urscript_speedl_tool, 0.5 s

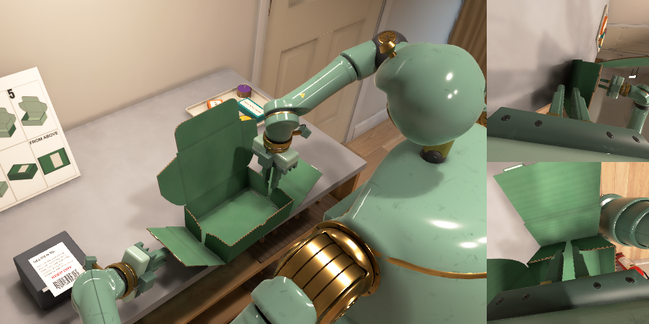R 143 879 908, 0 100 0, 71 0 -70, 19. L -106 901 668, 50 43 75, 31 -90 31, 15. Base. Camera 954, 6 67 74, 100 -8 0

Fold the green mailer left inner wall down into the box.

speedl(in_tool([-0.002, -0.001, 0.006, 0.00, 0.00, 0.00]), a=5) # right
rq_move(208) # right
speedl(in_tool([0.032, 0.067, 0.040, -0.26, -0.02, -0.05]), a=5) # left
rq_move(155) # left
set_base([0.000, 0.000, 0.000])
